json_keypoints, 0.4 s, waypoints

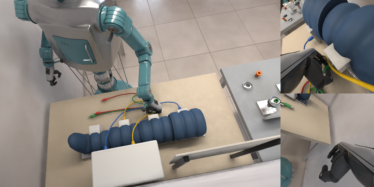R 184 -233 871, -17 3 -99, 97 -17 -17, 16, tips 17 25 106, 17 69 108, 7 44 74. L 285 458 830, 31 -25 -92, 27 -90 34, 4, tips 15 -33 106, 18 -60 109, 6 -45 63. Base. Camera 665 547 1928, -41 -16 -90, -22 97 -7
{"right": {"points": [203.7, -236.3, 989.2, 166.1, -229.5, 874.1, 201.1, -235.7, 867.9], "thumb": [16.7, 25.2, 106.5], "index": [17.1, 69.0, 107.9], "middle": [6.6, 43.7, 73.9]}, "left": {"points": [248.7, 488.6, 939.7, 288.6, 447.3, 833.7, 282.1, 469.0, 825.5], "thumb": [15.5, -33.4, 106.4], "index": [18.0, -59.8, 108.8], "middle": [6.3, -45.3, 62.9]}, "base": [0.0, 0.0, 0.000]}

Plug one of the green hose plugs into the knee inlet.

{"right": {"points": [204.8, -235.8, 989.3, 167.0, -229.0, 874.2, 202.2, -235.3, 868.0], "thumb": [16.2, 24.8, 106.3], "index": [17.1, 68.9, 107.9], "middle": [6.6, 43.7, 74.0]}, "left": {"points": [255.6, 492.0, 940.4, 295.4, 452.7, 833.8, 290.1, 470.8, 827.0], "thumb": [19.2, -48.7, 98.4], "index": [21.4, -43.6, 99.2], "middle": [6.3, -45.4, 62.9]}, "base": [0.1, 0.1, 0.000]}
